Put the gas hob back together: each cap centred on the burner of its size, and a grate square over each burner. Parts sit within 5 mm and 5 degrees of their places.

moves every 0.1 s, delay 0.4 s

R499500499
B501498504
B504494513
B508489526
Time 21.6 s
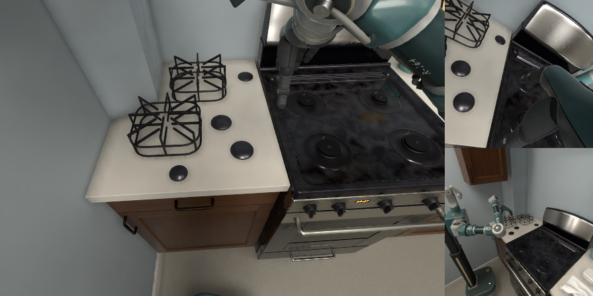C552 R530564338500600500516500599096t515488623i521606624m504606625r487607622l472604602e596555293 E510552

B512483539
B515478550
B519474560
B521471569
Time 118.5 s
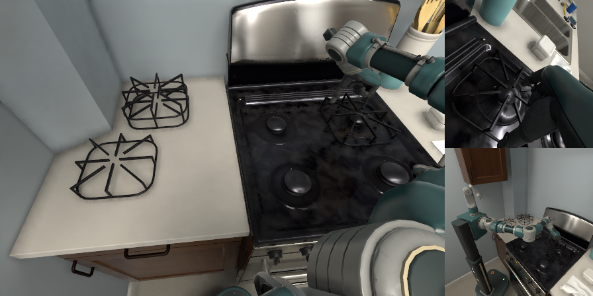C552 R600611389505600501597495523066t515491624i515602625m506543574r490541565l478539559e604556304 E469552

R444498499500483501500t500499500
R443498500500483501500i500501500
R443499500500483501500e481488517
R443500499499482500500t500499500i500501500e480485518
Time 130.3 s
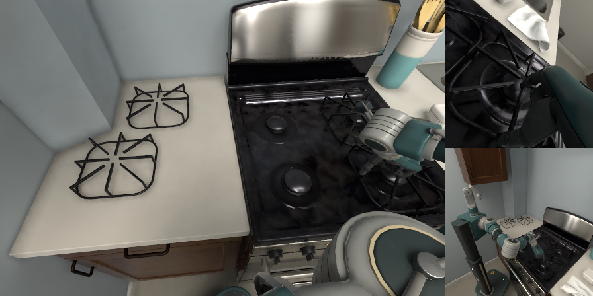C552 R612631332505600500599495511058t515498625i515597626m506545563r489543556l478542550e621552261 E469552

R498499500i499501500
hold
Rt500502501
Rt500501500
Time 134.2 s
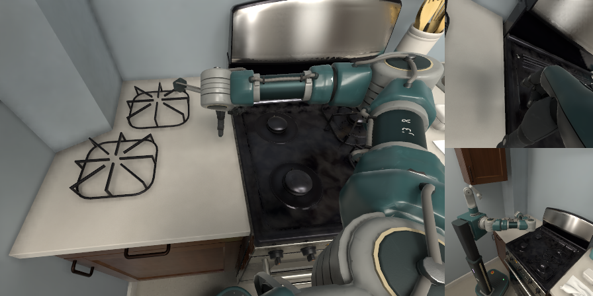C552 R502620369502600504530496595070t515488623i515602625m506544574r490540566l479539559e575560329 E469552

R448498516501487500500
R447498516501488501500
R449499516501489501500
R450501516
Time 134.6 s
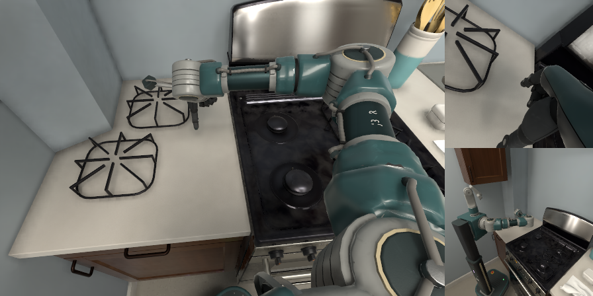C552 R481619376501600504509496600070t515488623i515602625m506544574r490540566l479539559e560560335 E469552

R454503515e451504500
R467509511e463505498
R482512506500500501500
R494509502
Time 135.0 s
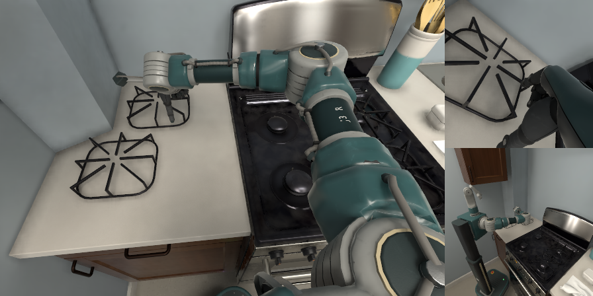C552 R459619383500600504491496600070t515488623i515602625m506544574r490540566l479539559e542561338 E469552

hold
R500500498501500500500
R500500498
hold
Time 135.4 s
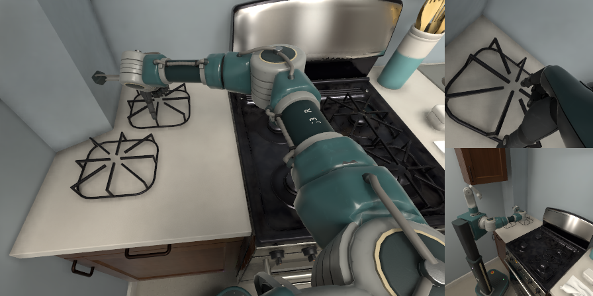C552 R445623388500600504489496599070t515488623i515602625m506544574r490540566l479539559e527563337 E469552

hold
R499504498
R499509497
R499512497
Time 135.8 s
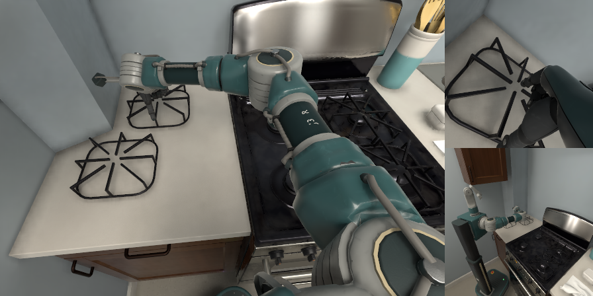C552 R444623389500600504489496599070t515488623i515602625m506544574r490540566l479539559e526563337 E469552

R499512498
R499511499
R499510498
R500506498
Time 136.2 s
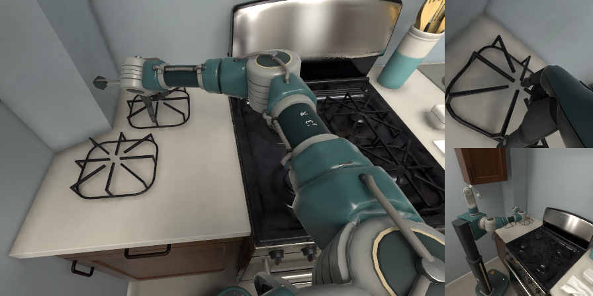C552 R444626388500600504489496599070t515488623i515602625m506544574r490540566l479539559e526564337 E469552

R500503498
Ri500504499
Ri500505498
Rt500507502i500501500
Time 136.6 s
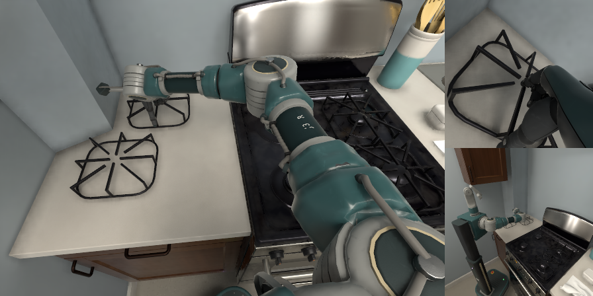C552 R443631388500600504489496599070t515488623i515602625m506544574r490540566l479539559e525567336 E469552

Rt500513502i500501500
R500500499t500515501i500499500
Rt500511500
Rt500505501i500491502
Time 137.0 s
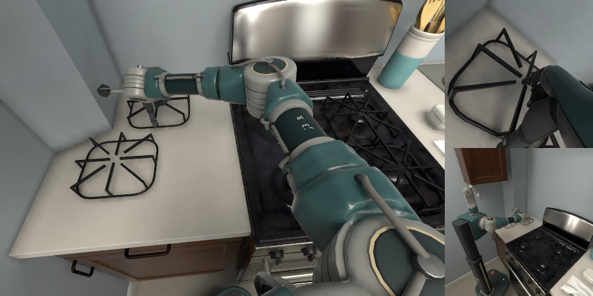C552 R443631388500600504489496599072t515488623i515606623m506544574r490540566l479539559e525567336 E469552

Rt501523503i501473505m500500497r500500498l500500498
Rt502543499i502457503r500500497
Rt502546497i502459501m500500497l501500497
Rt502548496i502460501m500500497r500500497
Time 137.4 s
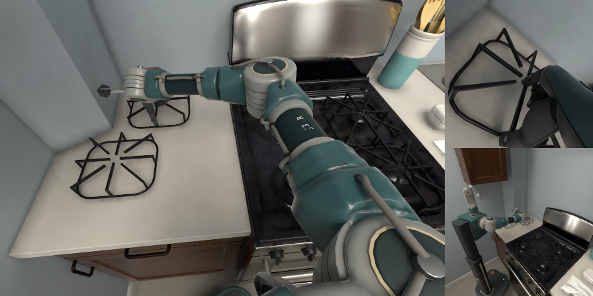C552 R443631388500600504489496599061t515498624i515605624m506544574r490540566l479539559e525568336 E469552

Rt502548496i502459501m500500497r500500497l501501498
R499501498t502549495i502457500m500500497l500500498
Rt502548495m500500497r500500497l500500498
hold
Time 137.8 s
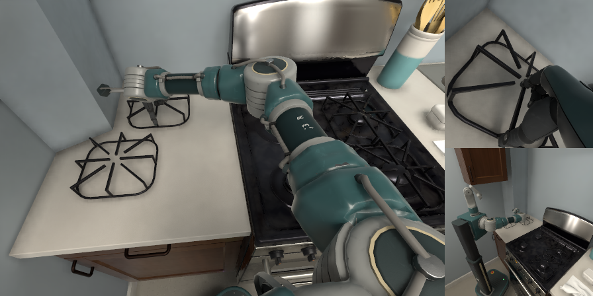C552 R443631389500600505489495599059t515498625i515600626m506544571r490540563l479539557e525567336 E469552

R500500498t503547496m500500497r500501497l500501498
hold
hold
R500495498m500501498r500501498l500501498
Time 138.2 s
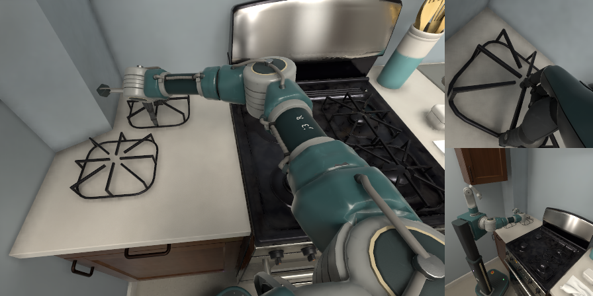C552 R443631389500600505489495599057t515499625i515598626m506544567r490540560l479540554e525567336 E469552

R500490498
R500483499t503548495r500501499
R502477499e502488502
R505476498r500502499e506487502
R510476497501501500500e510490502
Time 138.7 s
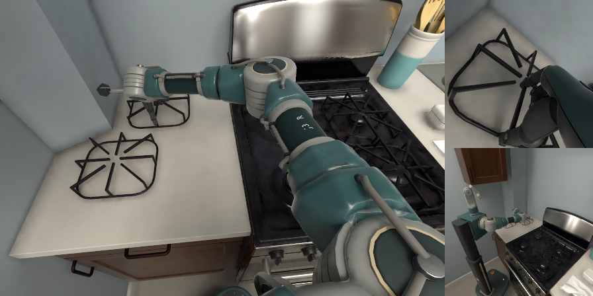C552 R443631388500600504489496599057t515499625i515598626m506544564r490541557l478541552e525567336 E469552

R519479496501505500500e516491502
R527482495501509500500e519492502
R534488496501514500500e521495501
R536492496501518500500e520497500
